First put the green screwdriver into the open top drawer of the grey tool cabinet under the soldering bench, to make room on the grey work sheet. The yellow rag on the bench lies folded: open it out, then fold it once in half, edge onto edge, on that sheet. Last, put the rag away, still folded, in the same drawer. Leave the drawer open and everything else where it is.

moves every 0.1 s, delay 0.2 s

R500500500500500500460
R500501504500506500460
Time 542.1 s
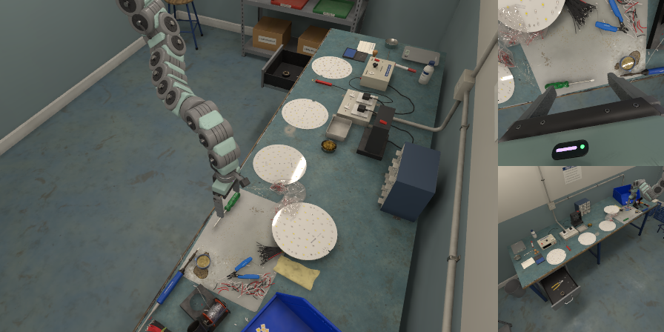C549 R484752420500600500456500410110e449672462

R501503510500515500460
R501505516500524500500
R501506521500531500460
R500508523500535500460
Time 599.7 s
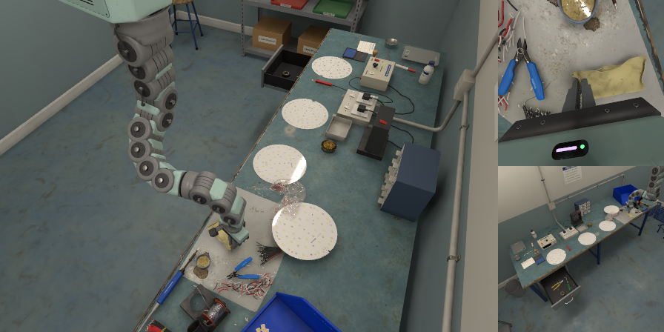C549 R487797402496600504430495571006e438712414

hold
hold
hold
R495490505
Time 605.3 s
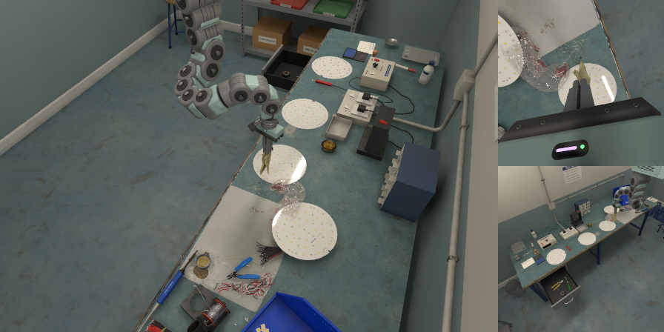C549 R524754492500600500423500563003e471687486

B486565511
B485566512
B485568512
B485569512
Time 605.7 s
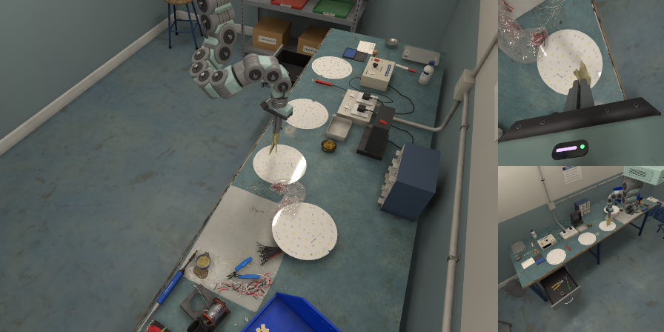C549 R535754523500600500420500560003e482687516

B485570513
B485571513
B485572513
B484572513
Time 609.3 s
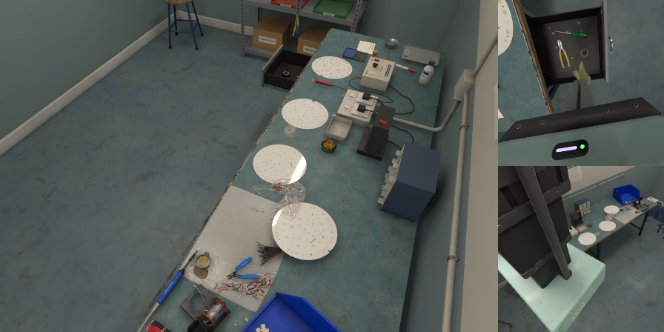C549 R583754791500600500406500534003e535687768

B497514503
B498511502
B499508501
B499505501
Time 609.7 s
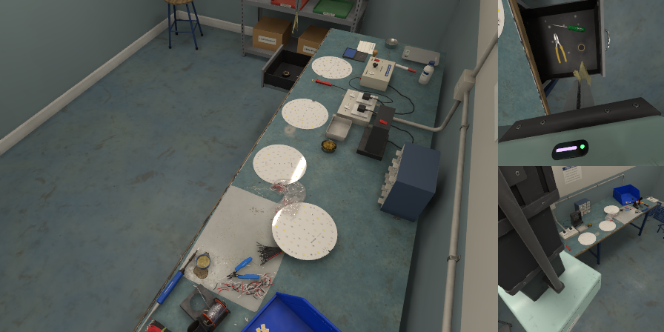C549 R583754799500600500406500534003e535687776

hold
hold
hold
hold
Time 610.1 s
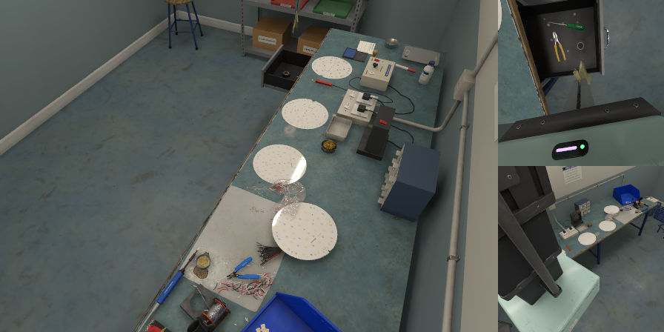C549 R583754800500600500406500533003e535687777

hold
hold
hold
hold
hold
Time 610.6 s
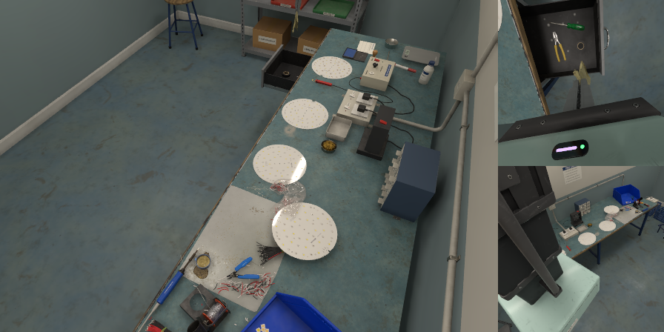C549 R583754800500600500406500533003e535687777

R500503500
R500509500e500509500
R500516500e500517500
R499522500e500521500
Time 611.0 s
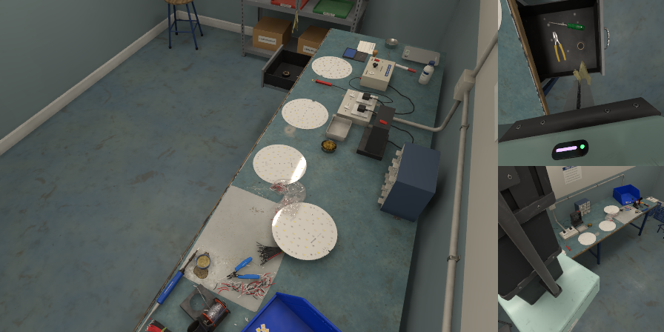C549 R583756800500600500406500533003e535688777

R500525500e499522501
R500523500e499522501
R500521500e499520500
R500520500e500520500
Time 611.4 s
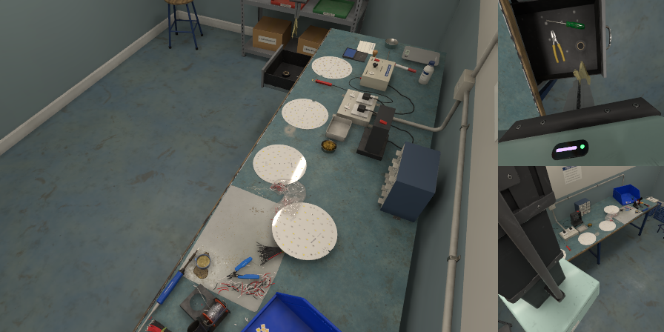C549 R583766800499600500406499533003e535698778

R500520500e500521500
R500520500e500521500
R500520500e500520500
R500519500e500519500
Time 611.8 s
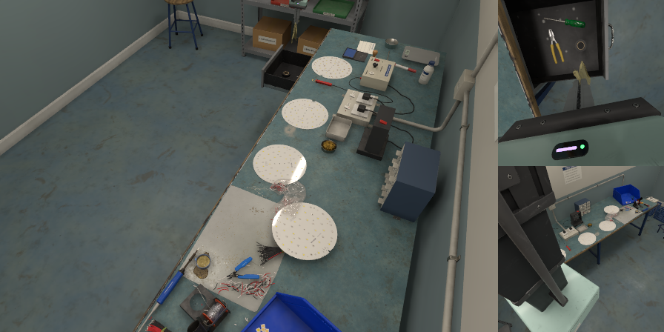C549 R583775800500600500406500533003e535707778

R500516500e501518499
R500509500e502514498
R500503500
hold
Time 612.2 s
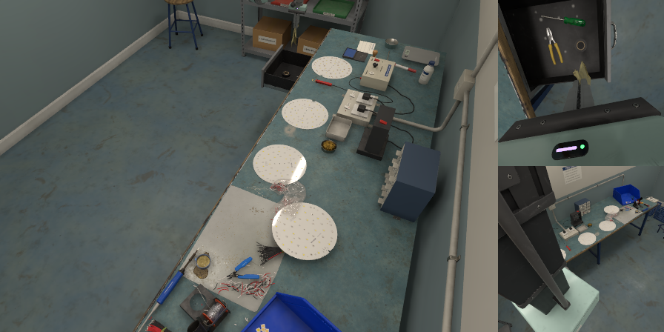C549 R583781800500600500406500533003e535714777

hold
hold
hold
hold
R496512503500501500500
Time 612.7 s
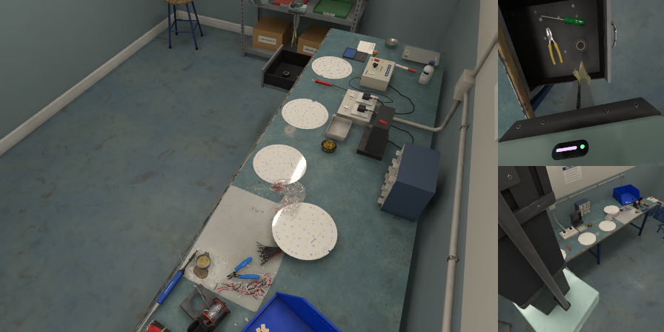C549 R583781800500600500406500533003e535715777

R491525506
R485537509500502500500e480524515
R484543510500503499500
R483546511500503499500e476528518
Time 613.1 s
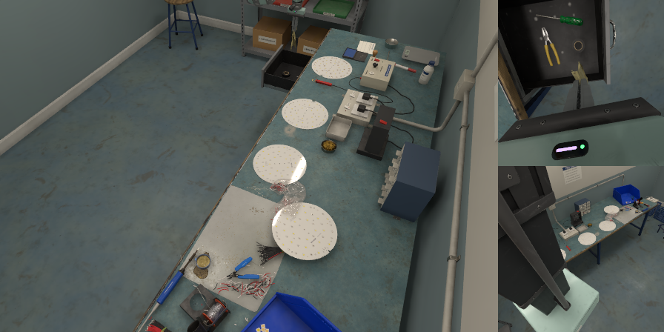C549 R580791802499600499406499535003e531720781

R483546510500503499500e476528518
R484547512501503498500
R483547511500503499500
R484544509500503499500
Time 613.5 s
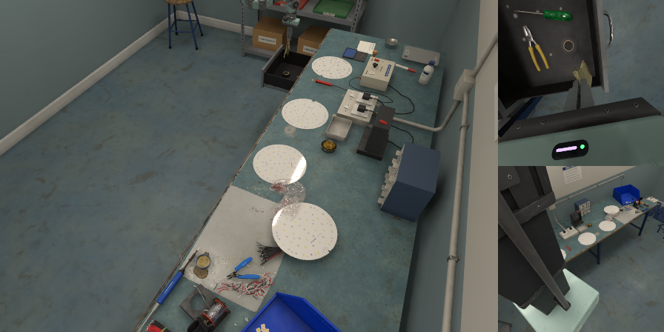C549 R572812807499600500408499539003e522732788

R486540509500503498500e487517507
R494534504500502499500
R504527498500501500500
R515521493501501502500
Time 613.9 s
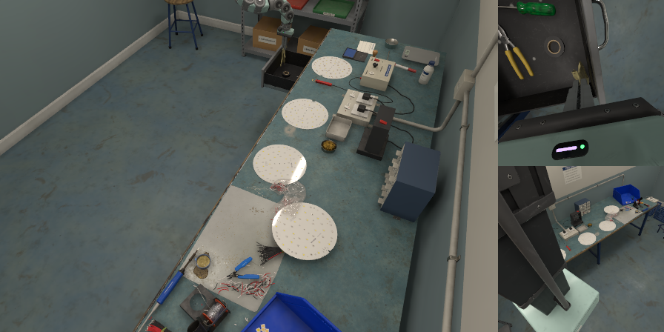C549 R567830811499600500410499543003e518740791

R520518492501500502500
R522517490501500502500
R520518491501500502500
R521518490501500502500
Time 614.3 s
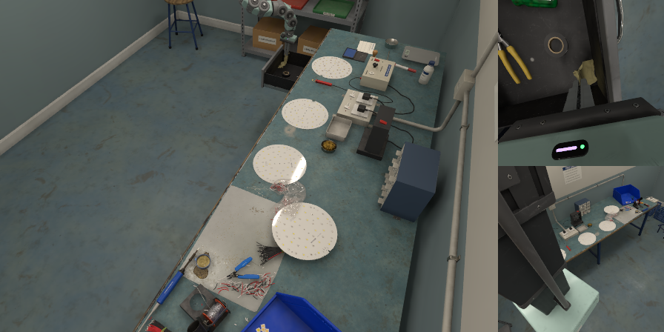C549 R574839807495600503410494544003e527746792

R519519490500500502500
R519519490500500502500
R519519491500499502500
R520519491500499502500
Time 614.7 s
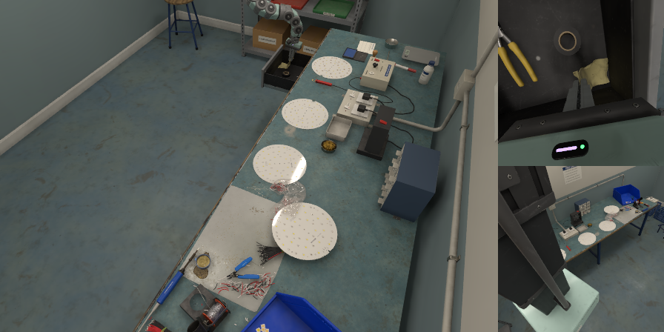C549 R583847803491599505411490544003e540750795

R520519491500500502500
R519519491500500502500
R518518491500500502500
R516514492500500501500
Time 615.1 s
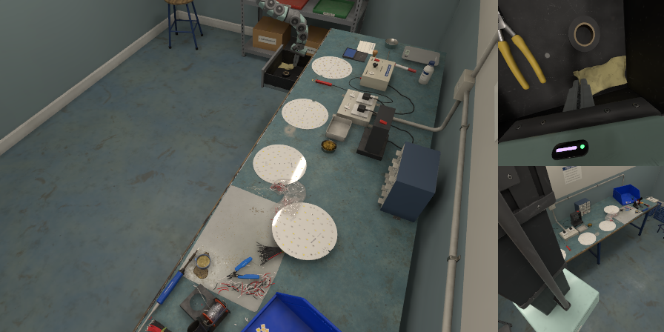C549 R592857799487599508411485543003e555752801

R513511494499500501500e534496515
R509510495499500501500e535493512
R506505497500499501500e525493506
Re510496502
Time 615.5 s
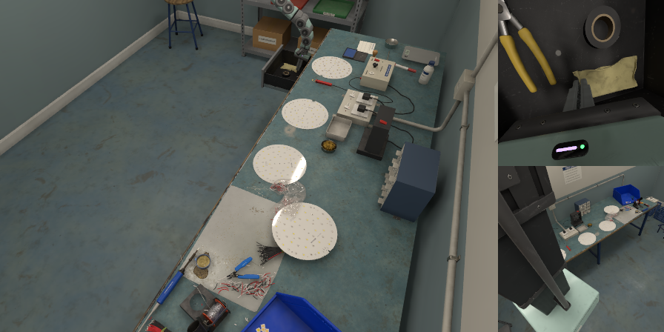C549 R596862797485599508411483543003e571750807

hold
R497500501
hold
hold
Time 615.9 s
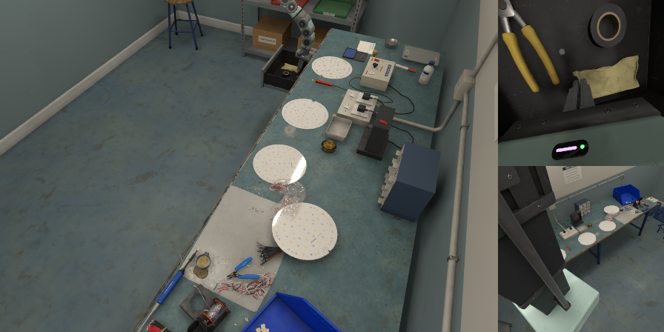C549 R597862796485599508411483542003e574750808

R501500500
R501500500500501500517
R500500500
hold
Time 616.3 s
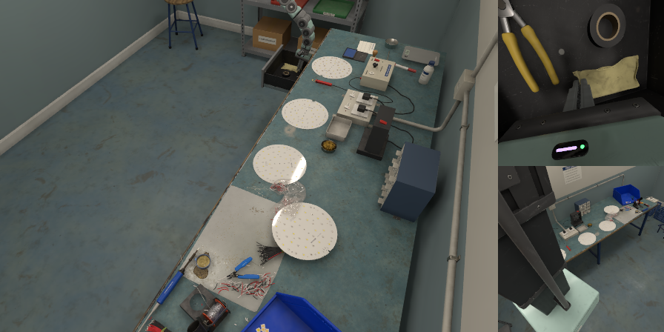C549 R597862796485599508411483543003e574749808

hold
hold
hold
hold
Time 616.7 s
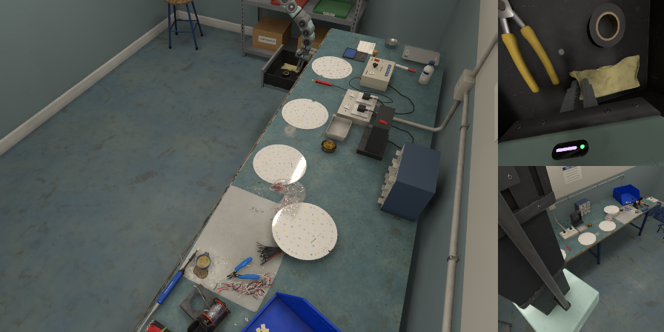C549 R597862796485599508411483543019e574749808

R505496497
R511491494
R512482494
R509475496
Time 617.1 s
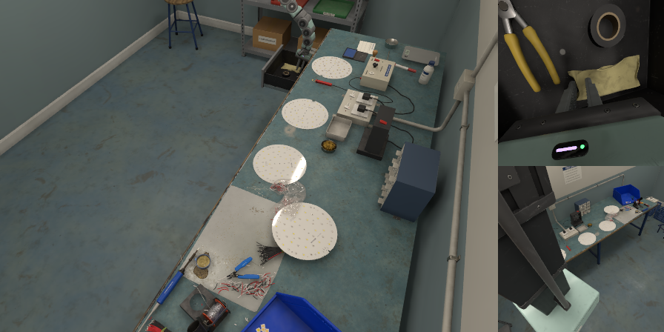C549 R599861795485599508411483543020e576748808

R501474496499500499500
R500475497499500498500
R496476499499500498500e472495480
R497472501499500497500e471489477
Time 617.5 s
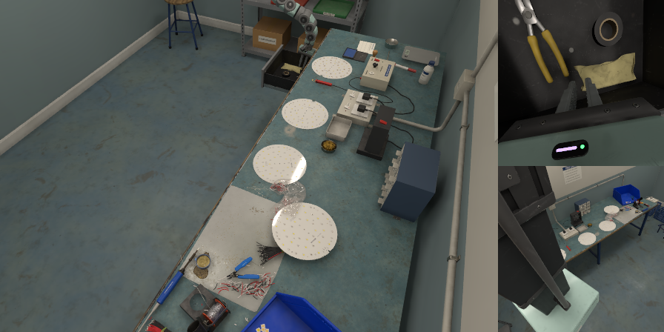C549 R600849793486599506411485543020e566747802

R494467499499500496500e471486475
R492464499499500496500e472483475
R492458500500500496500
R491455501500500496500
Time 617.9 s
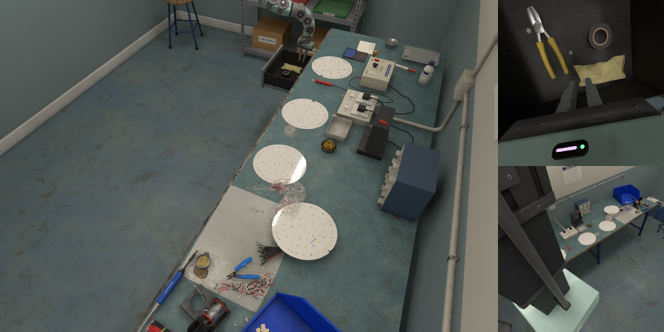C549 R598833793493600502410492543020e553741791

R491456500499500496500e476482485
R491461500499500497500e479490492
R494470500500500498500e485493495
R496480499500500499500
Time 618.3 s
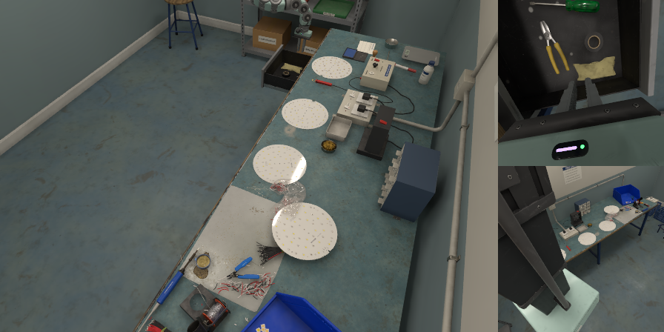C549 R594817794499600500410499543020e542733785

R498491499
R499497500
hold
R500500500
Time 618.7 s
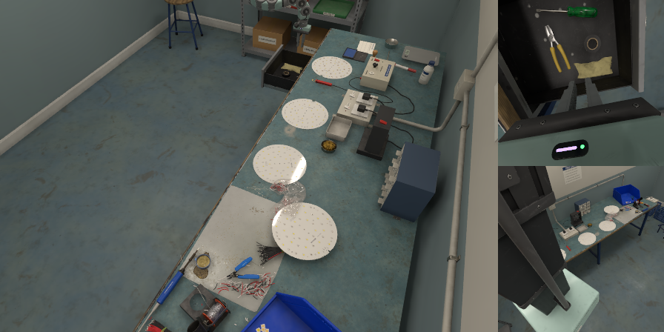C549 R593811793500600499410501543020e539731784

hold
hold
hold
hold
